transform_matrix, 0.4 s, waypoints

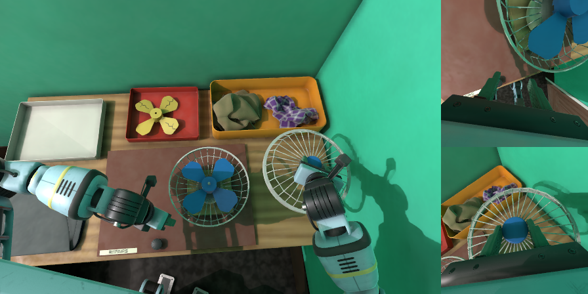R 680 -288 1048, 70 -3 -72, -5 -100 0, 50. L 388 87 945, 5 -25 -97, -9 -97 24, 56. Base. Camera 375 -83 1729, 35 10 -93, 34 -94 3
right matrix: 0.715 -0.051 0.698 0.680 -0.040 -0.999 -0.032 -0.288 0.698 -0.005 -0.716 1.048; gripper: 0.050
left matrix: 0.995 -0.088 0.050 0.388 -0.073 -0.966 -0.248 0.087 0.070 0.243 -0.967 0.945; gripper: 0.056
base: 0.000 0.000 0.000

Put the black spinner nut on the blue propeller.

right matrix: 0.714 -0.040 0.699 0.680 -0.032 -0.999 -0.025 -0.287 0.699 -0.004 -0.715 1.048; gripper: 0.039
left matrix: 0.842 0.539 0.001 0.325 0.538 -0.841 -0.062 0.101 -0.032 0.052 -0.998 0.866
base: 0.000 0.000 -0.001
